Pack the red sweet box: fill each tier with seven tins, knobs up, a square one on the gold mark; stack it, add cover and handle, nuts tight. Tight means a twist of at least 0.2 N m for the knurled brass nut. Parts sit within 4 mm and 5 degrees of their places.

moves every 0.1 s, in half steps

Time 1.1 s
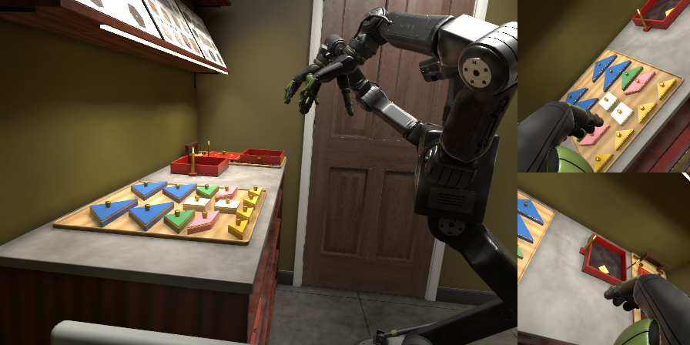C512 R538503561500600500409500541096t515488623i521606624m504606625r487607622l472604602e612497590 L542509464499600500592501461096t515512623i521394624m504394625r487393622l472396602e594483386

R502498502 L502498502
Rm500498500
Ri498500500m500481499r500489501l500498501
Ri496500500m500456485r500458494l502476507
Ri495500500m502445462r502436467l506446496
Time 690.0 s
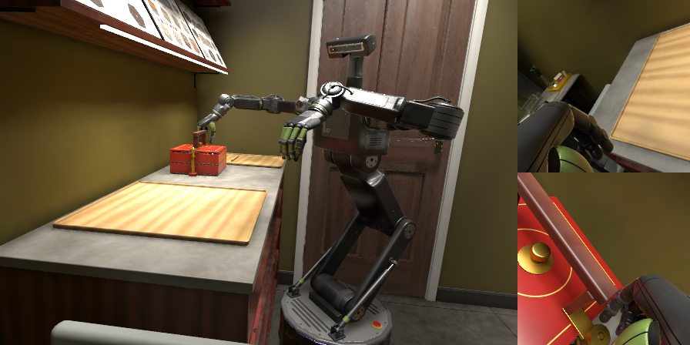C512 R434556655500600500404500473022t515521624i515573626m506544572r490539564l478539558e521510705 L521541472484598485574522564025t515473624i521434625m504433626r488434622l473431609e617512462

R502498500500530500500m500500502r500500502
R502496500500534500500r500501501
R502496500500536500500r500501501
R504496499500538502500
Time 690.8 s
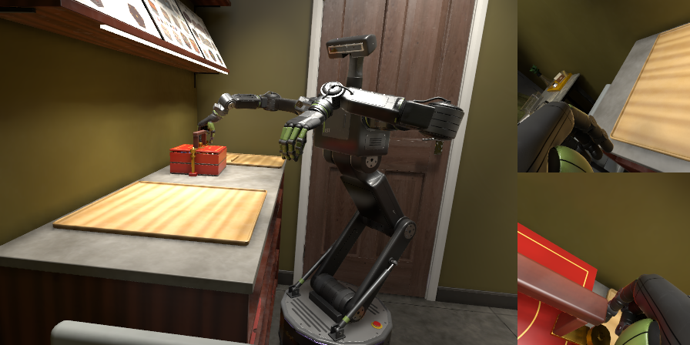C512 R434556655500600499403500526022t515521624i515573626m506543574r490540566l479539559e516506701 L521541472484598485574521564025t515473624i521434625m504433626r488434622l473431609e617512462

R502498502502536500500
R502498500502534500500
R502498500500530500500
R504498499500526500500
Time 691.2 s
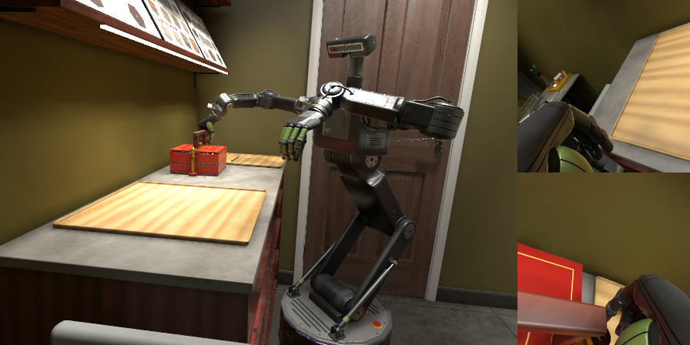C512 R434556656500600500413500549022t515521624i515573626m506543574r490540566l479539559e512503698 L521541472484598485574521564025t515473624i521434625m504433626r488434622l473431609e617512462

R504498499500520500500
R502496500500510500500
hold
hold
Rt500503500i500496500
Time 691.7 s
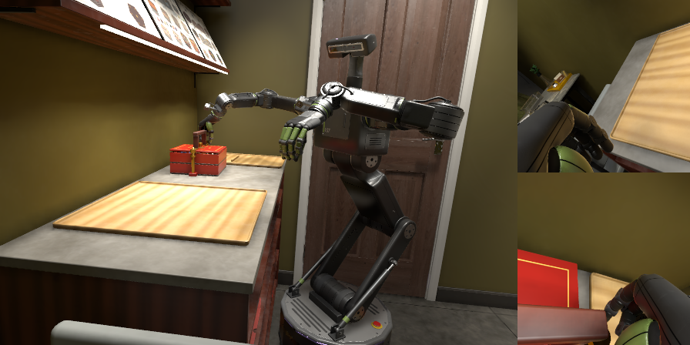C512 R434556656500600500418500557022t515521624i515573626m506543574r490540566l479539559e511503696 L521541472484598485574521564025t515473624i521434625m504433626r488434622l473431609e617512462

Rt500505500i500494500
Rt500505500i500494500
Rt500505500i500493500
Rt499504500i500493500
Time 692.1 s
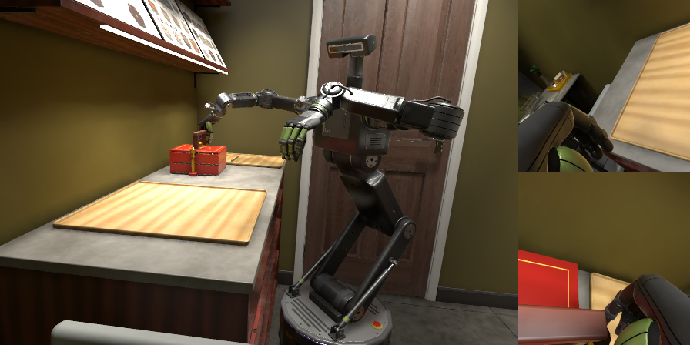C512 R434556656500600500418500557014t515526625i515566626m506543574r490540566l479539559e511503696 L521541472484598485574521564025t515473624i521434625m504433626r488434622l473431609e617512462

Rt499504500i500493500
Rt500502499i500496499
Rt501508498i502491497m500500498r500500499l500500499
Rt501513496i502486495m500500497r500500497l501500497
Rt501515496i502485495
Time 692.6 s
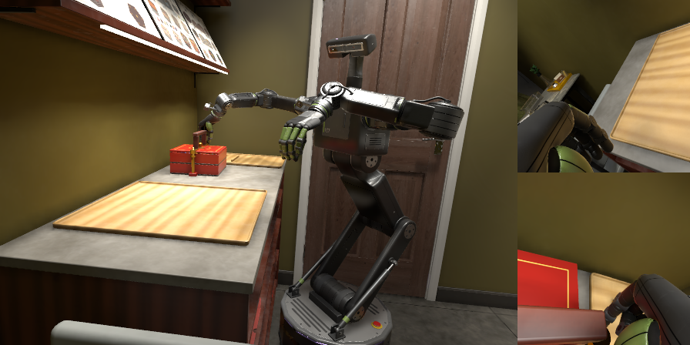C512 R434556656500600500418500557010t515528624i515563626m507544572r490540564l479539557e511503696 L521541472484598485574521564025t515473624i521434625m504433626r488434622l473431609e617512462

Rt501516496i502485495m500500497r500500497
R504498499500496500500m500500497r500500497l500500498
R504498499500490500500m500500497l500500498
R502498500500482500500t501515496m500500497r500500497l500500498
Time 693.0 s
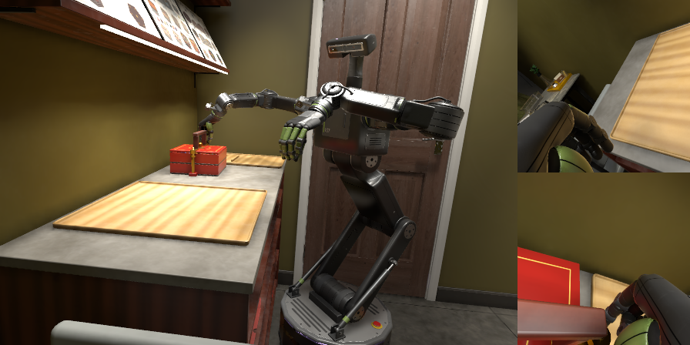C512 R434556656500600500415500553010t516529624i515563626m507544569r490540561l479539555e511503696 L521541472484598485574521564025t515473624i521434625m504433626r488434622l473431609e617512462

R502498500500478500500t501514496i503484495m500500497r500501497l501501498
R502498500500476500500
R502498500500474500500m500500497r500501497l500501498
R502498500500472500500
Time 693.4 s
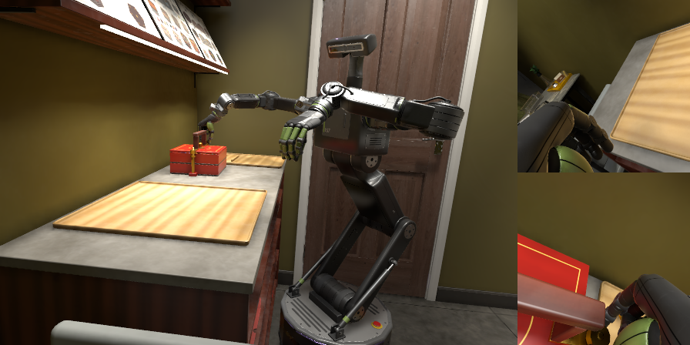C512 R434556656500600500408500539010t518529624i515563626m507544566r490541558l479540553e514505699 L521541472484598485574522564025t515473624i521434625m504433626r488434622l473431609e617512462

R502498498500470502500
R502498498498468502500t496514496m500501498r500501499l500501499
R502498498498466500500
R502498500500466500500
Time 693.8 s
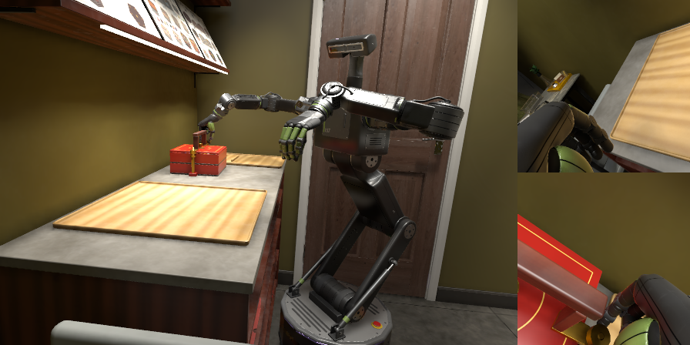C512 R434556655500600500401500513010t517529624i515563626m507545563r490542557l478541551e518507702 L521541473484598485574522564025t515473624i521434625m504433626r488434622l473431609e617512462

R502498500500466500500r499501499
R502498500500468500500
R504498499500468500500
R504498497500470500500
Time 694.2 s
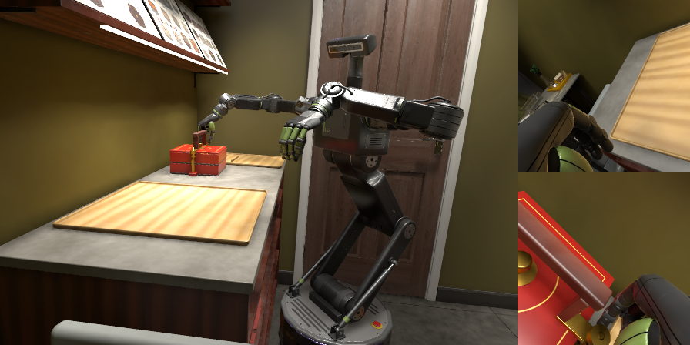C512 R434556655500600500401500489010t517529624i515563626m507545563r490542556l478541551e520509704 L521541472484598485574521564025t515473624i521434625m504433626r488434622l473431609e617512462

R502498498498472500500
R502498500498474500500
R502498500500476500500
R502498498500478500500
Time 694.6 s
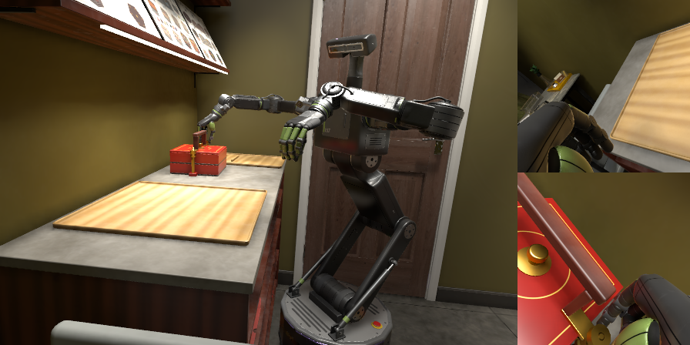C512 R434556655500600500404500471011t516528624i516563626m507545563r490542556l478541551e521509705 L521541472484598485574521564025t515473624i521434625m504433626r488434622l473431609e617512462

R502498498500482502500
R502496500500488502500
hold
hold
Rt499513497i502486496r500501500
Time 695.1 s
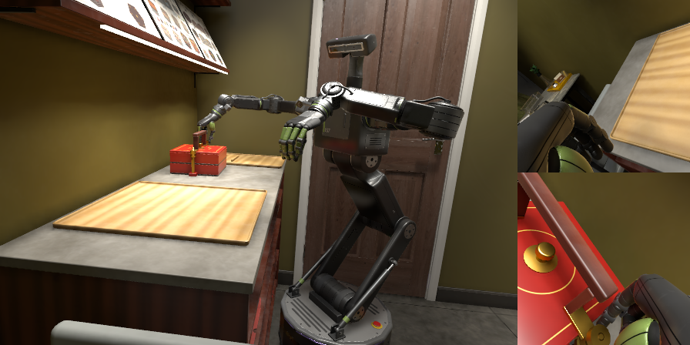C512 R434556655500600500407500464012t516527625i516563626m507545563r490543556l478541551e521510705 L521541472484598485574521564025t515473624i521434625m504433626r488434622l473431609e617512462

Rt499506499i501494499
Rt500499500i500501500r500499500
Rt500498500i500503500r500499500
Rt500496500i500504500
Rt500491499i500511499m500500502r500499502l500499502
Rt499492500i499508500m500498507r500499506l500499503
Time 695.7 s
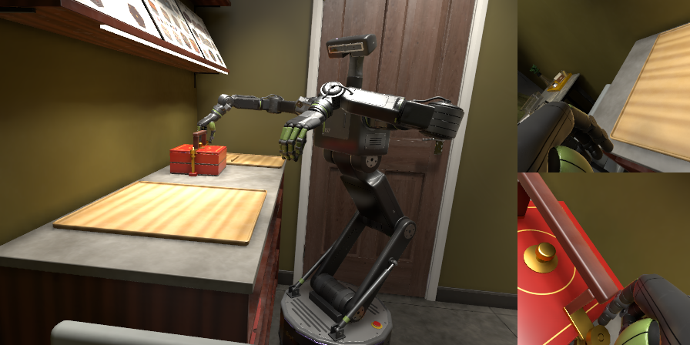C512 R434556655500600500407500464022t516521624i516571626m507545564r490541557l478541552e521510705 L521541472484598485574521564025t515473624i521434625m504433626r488434622l473431609e617512462

R504498499t499497500m500498508l500499503
Ri500501500m500499507l501499505
R502494500m499500505r500500502
R502488502r500500502l500500503
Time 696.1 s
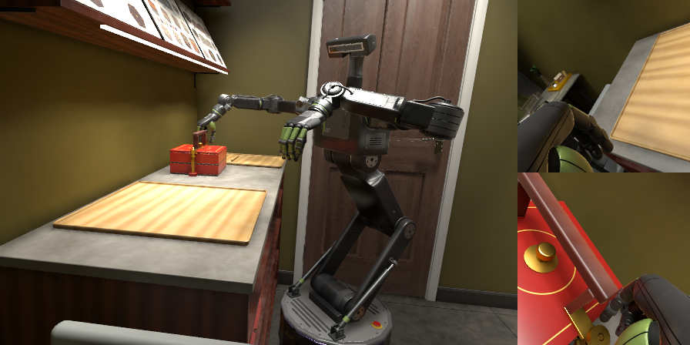C512 R434556655500600500407500464023t515520625i515573626m506543573r490541563l479540557e521510705 L521541472484598485574521564025t515473624i521434625m504433626r488434622l473431609e617512462

R502480502r500500502l500500502
R502474502m500501501r500500502
R502474502r500500502
R502478502l500500501
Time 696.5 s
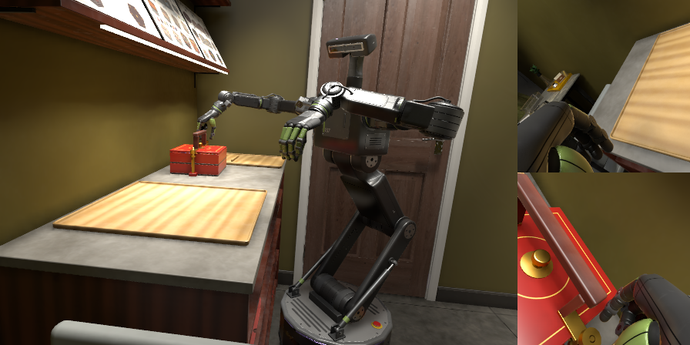C512 R434552655500600500407500464024t515520625i515574626m506543574r490541565l478540559e521509705 L521541472484598485574521564025t515473624i521434625m504433626r488434622l473431609e617512462

R499486508500498500500
R496494513502496500500
R494498521506492501500
R489500528509488504500
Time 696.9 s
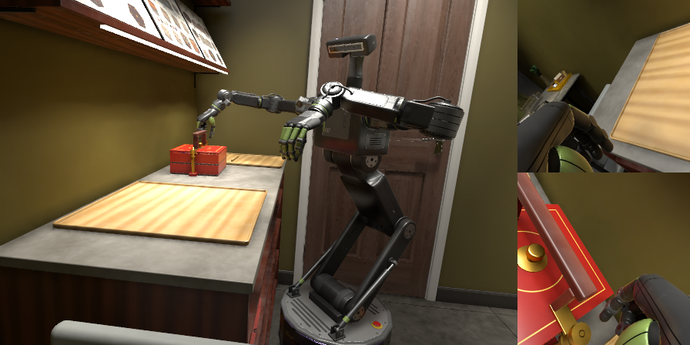C512 R433550659499600503408500460024t515520625i515574626m506544574r490541566l478540560e521509705 L521541472484598485574521564025t515473624i521434625m504433626r488434622l473431609e617512462

R484502535509484506500
R483502540509482506500
R483502542511482506500
R482502544514482508500
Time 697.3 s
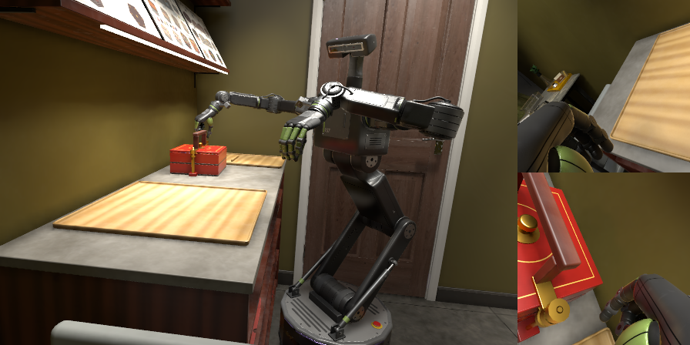C512 R429551667495599509414500450024t515520625i515574626m506544574r490541566l478540560e521509705 L521541472484598485574521564025t515473624i521434625m504433626r488434622l473431609e617512462

R481502542514482508500
R485504539512482508500
R486508535512484510500
R488512533512486510500
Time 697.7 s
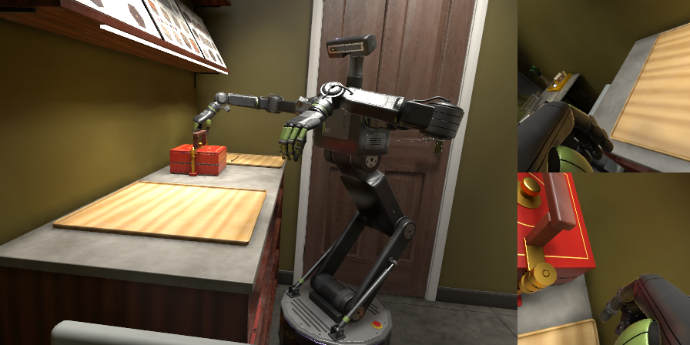C512 R425553676487598517421500439024t515520625i515574626m506544574r490541566l478540560e521509705 L521541472484598485574521564025t515473624i521434625m504433626r488434622l473431609e617512462

R487520531512486510500
R485530531512486512500
R485538531513488514500
R485542529513488514500
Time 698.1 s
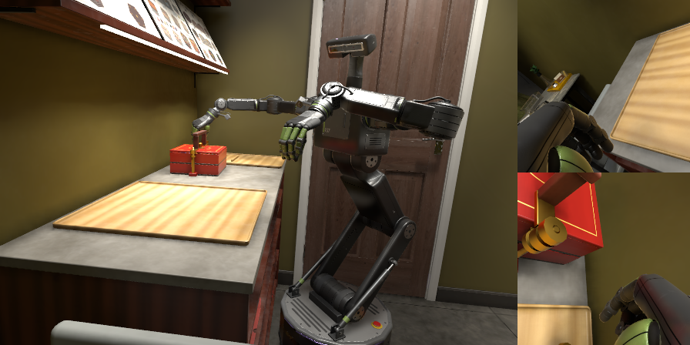C512 R420561684475594525428500430024t515520625i515574626m506544574r490541566l478540560e521510705 L521541472484598485574521564025t515473624i521434625m504433626r488434622l473431609e617512462

R487540527512488512500
R490538522510488512500
R493534520508492511500
R495528515508494509500
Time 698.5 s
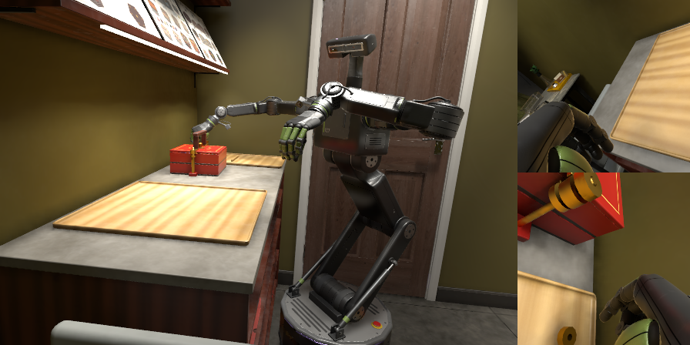C512 R417569689466589529434500425024t515520625i515574626m506544574r490541566l478540560e521512705 L521541472484598485574521564025t515473624i521434625m504433626r488434622l473431609e617512462

R495520507505496507500
R498516502503496506500
R500512502503498504500
R500510500503498504500
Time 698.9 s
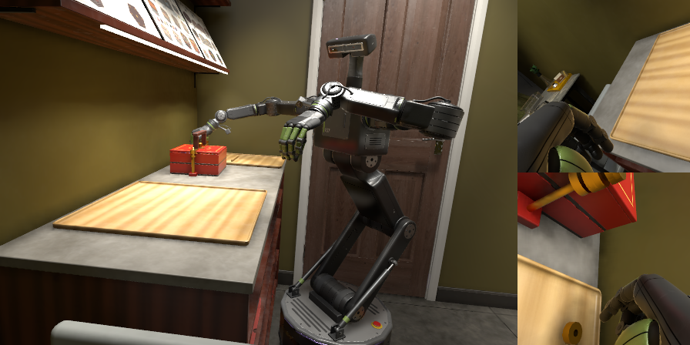C512 R416573690462587531435499424024t515520625i515574626m506544574r490541566l478540560e520512704 L521541472484598485574521564025t515473624i521434625m504433626r488434622l473431609e617512462

R500506500
R502502500
R502500500
hold
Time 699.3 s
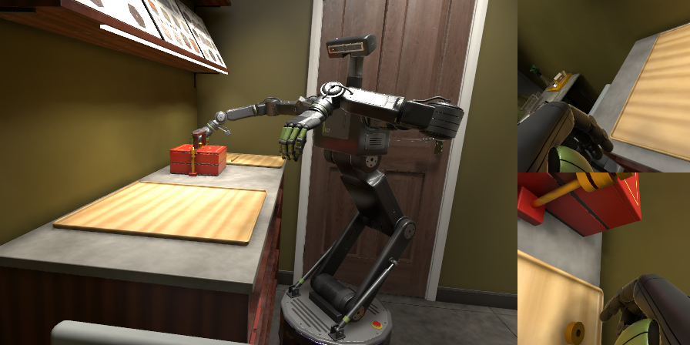C512 R416575690462587531436499423024t515520625i515574626m506544574r490541566l478540560e520512704 L521541472484598485574521564025t515473624i521434625m504433626r488434622l473431609e617512462

hold
hold
hold
hold
R504494499
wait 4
R502500498
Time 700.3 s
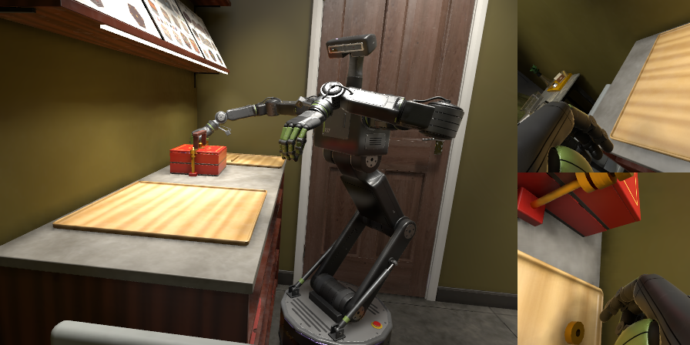C512 R416574690462587531436499423024t515520625i515574626m506544574r490541566l478540560e520512704 L521541472484598485574522564025t515473624i521434625m504433626r488434622l473431609e617512462

R502502498
R502506498
R502508498
R504508497
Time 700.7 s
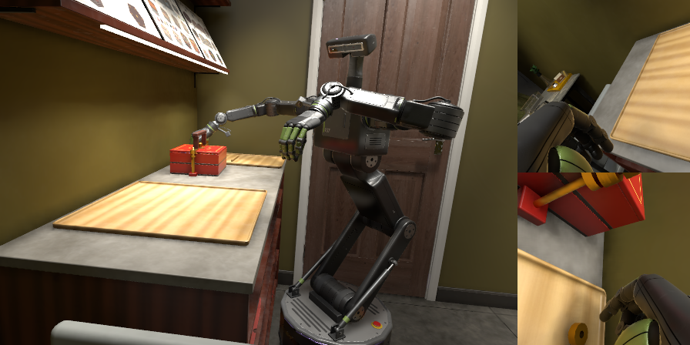C512 R416576690462587531436499423024t515520625i515574626m506544574r490541566l478540560e519512704 L521541472484598485574521564025t515473624i521434625m504433626r488434622l473431609e617512462

R504508497
R504508497
R502508498
R502508498
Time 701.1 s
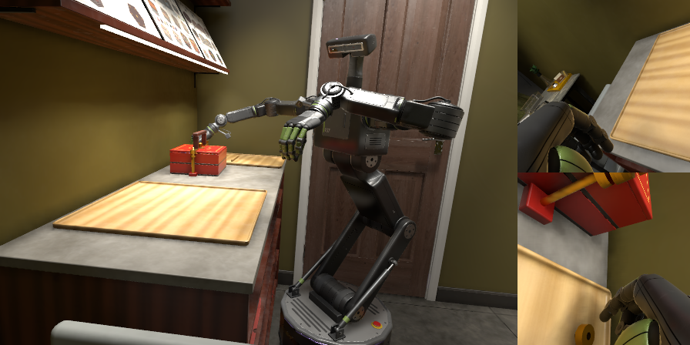C512 R416578690462587531436499423024t515520625i515574626m506544574r490541566l478540560e519513703 L521541473484598485574522564025t515473624i521434625m504433626r488434622l473431609e617512462

R502508498
R502508500
R504506499
R504504499
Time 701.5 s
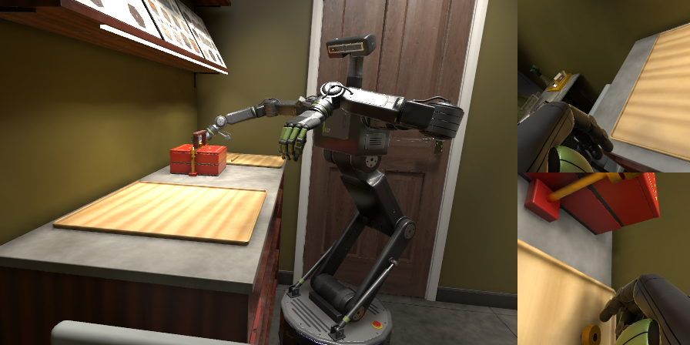C512 R416581689462587531436499423024t515520625i515574626m506544574r490541566l478540560e518513703 L521541472484598485574521564025t515473624i521434625m504433626r488434622l473431609e617512462

R502504500
R502504500
R502504500
hold
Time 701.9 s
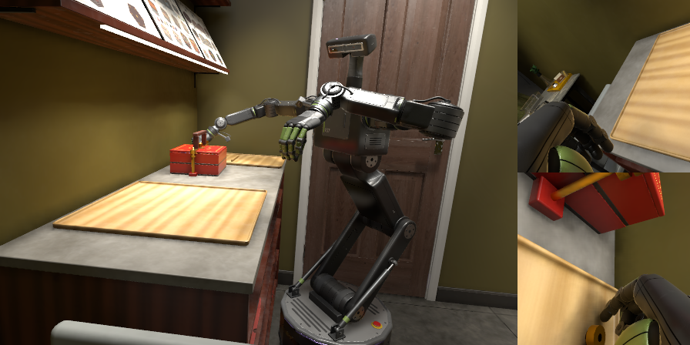C512 R416582690462587531436499423024t515520625i515574626m506544574r490541566l478540560e518513703 L521541472484598485574521564025t515473624i521434625m504433626r488434622l473431609e617512462

hold
Rt500502500i500499500
Rt500506500i500495500
hold
R504498499t500505500i500495500
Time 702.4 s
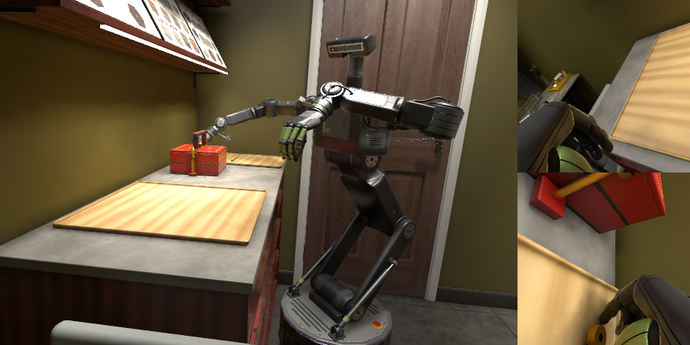C512 R416583690462587531436499423017t515525625i516570626m506544574r490541566l478540560e518513703 L521541472484598485574521564025t515473624i521434625m504433626r488434622l473431609e617512462

Rt500505500i500495500
Rt500505500i500495500
Rt500505500i500495500
Rt500502499i500497499
Rt500507498i500493498m500500498r500500499l501500499
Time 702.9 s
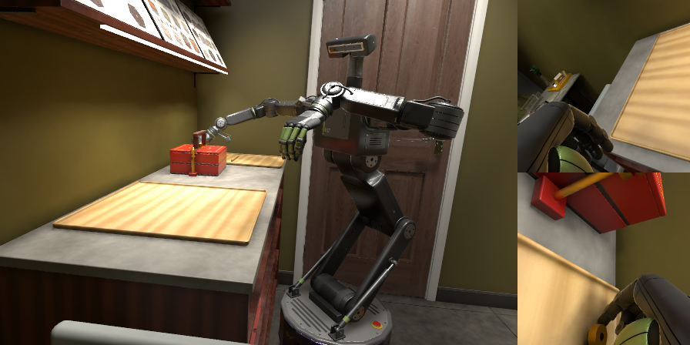C512 R416583690462587531436499423012t515528625i515567626m506544574r490541566l478540560e518513703 L521541472484598485574522564025t515473624i521434625m504433626r488434622l473431609e617512462

Rt501510497i501489497m500500497r500500497l501500497
R502496500i501490497m500500497
Rt501511497i502490497m500500497r500500497
Rm500500497r500500497l500500498
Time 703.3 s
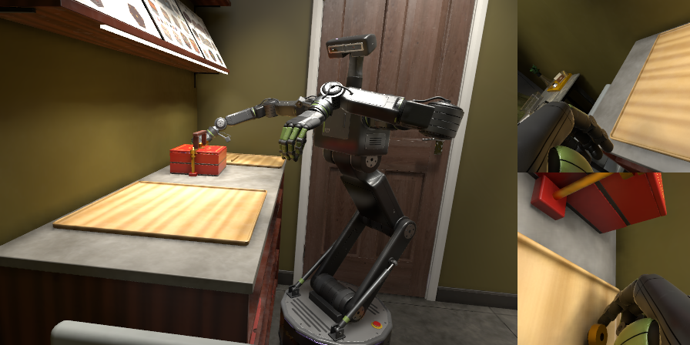C512 R416583690462587531436499423011t516529624i515565625m506544571r490541563l479540557e518513703 L520541473484598485574521564025t515473624i521434625m504433626r488434622l473431609e617512462

Rm500500497l500500498
Rt500510498m500500497r500500497l501501498
Rm500500497r500501497l501501498
hold
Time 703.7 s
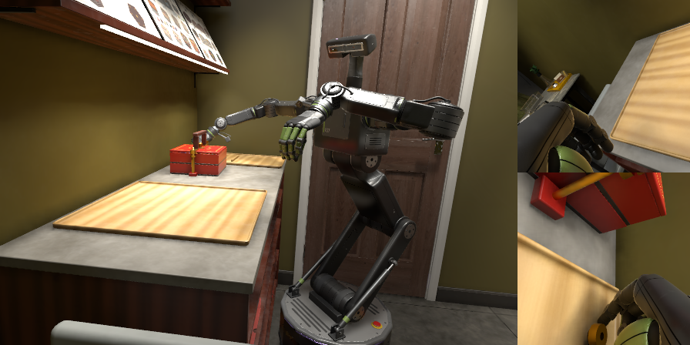C512 R416583690462587531436499423011t516529624i516566625m506544567r490541559l479540554e518513703 L521541472484598485574521564025t515473624i521434625m504433626r488434622l473431609e617512462

Rm500500497r500501497l500500498
hold
R504492499
R504488499m500501498r500501499l500501499
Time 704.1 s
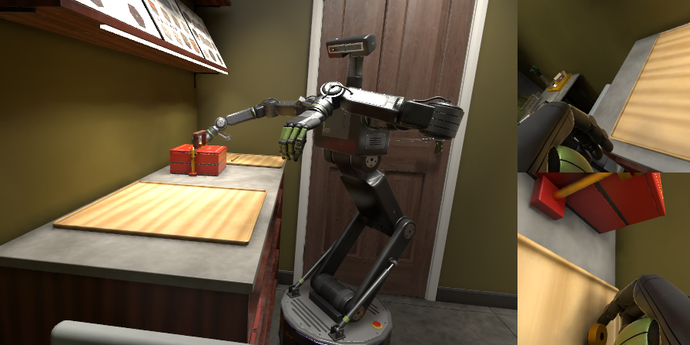C512 R416582690462587531436499423011t516529624i516566625m506544564r490542557l479540552e518513703 L521541472484598485574521564025t515473624i521434625m504433626r488434622l473431609e617512462

R504484497
R504480497
R502478500
R502476500
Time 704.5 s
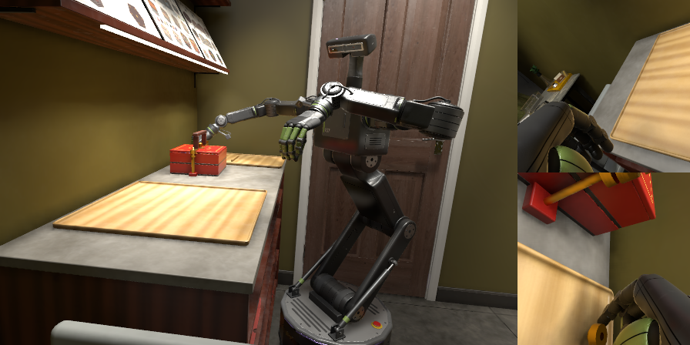C512 R416579690462587531436499423012t516529624i516566625m506545563r490542556l479541551e519513704 L521541472484598485574522564025t515473624i521434625m504433626r488434622l473431609e617512462

R504476497
R507474495
R511472494
R515466493
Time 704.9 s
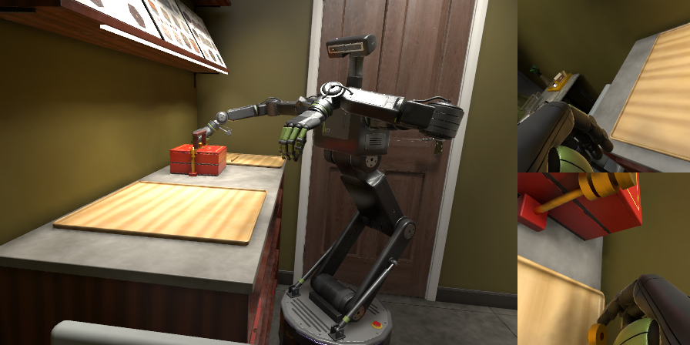C512 R417574689462587531436499423012t516529624i516566625m506545563r490542556l479541551e521512705 L521541472484598485574521564025t515473624i521434625m504433626r488434622l473431609e617512462

R523462490
R528456485
R531454482
R535454481500502500500
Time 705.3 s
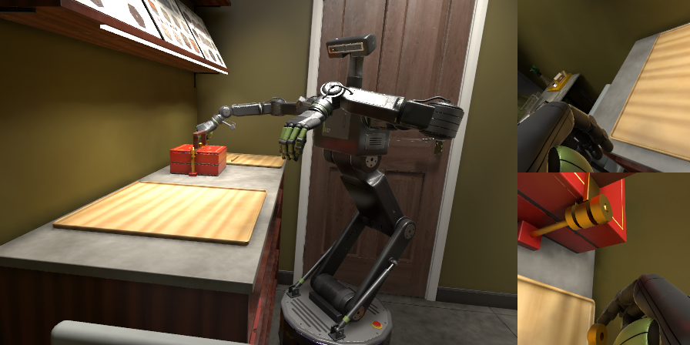C512 R423565686461587531436499423011t516529624i516566625m506545563r490542556l479541551e527513708 L521541472484598485574521564025t515473624i521434625m504433626r488434622l473431609e617512462

R537456481e529510515
R537458479
R538462477502502500500
R538464473
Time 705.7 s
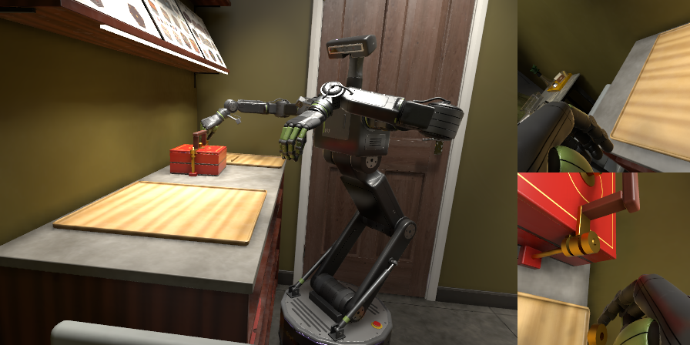C512 R431557681462586533435500424011t516529624i516566625m506545563r490542556l479541551e533515711 L521541472484598485574522564025t515473624i521434625m504433626r488434622l473431609e617513462

R539468468
R542470462
R544470453
R545470447
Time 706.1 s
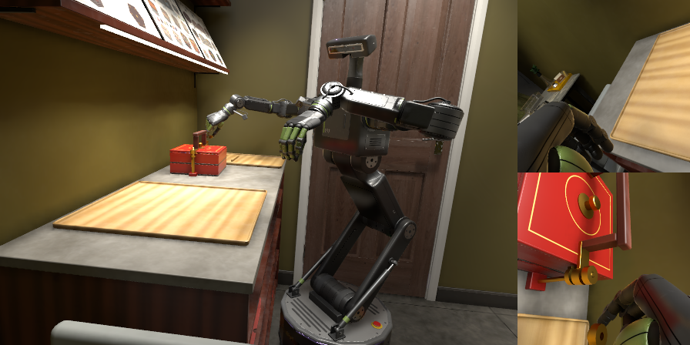C512 R439551672462586533435500424011t516529624i516566625m506545563r490542556l479541551e536515713 L521541472484598485574522564025t515473624i521434625m504433626r488434622l473431609e617513462

R546474443500502500500
R544478439
R539480436
R533484435
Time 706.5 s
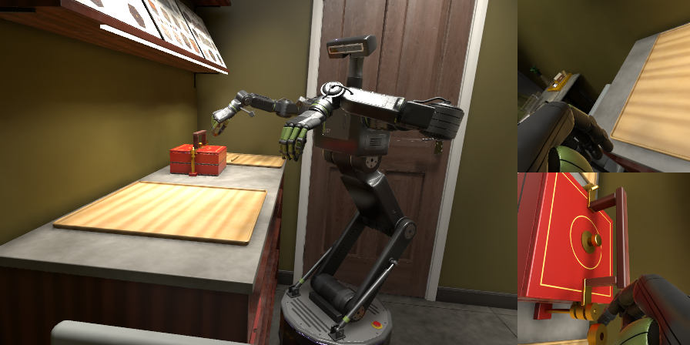C512 R448546659462586533434500425011t516529624i516566625m506545563r490542556l479541551e536515713 L521541472484598485574522564025t515473624i521434625m504433626r488434622l473431609e617513462

R527486434
R519490436500502498500
R512494435
R508496431
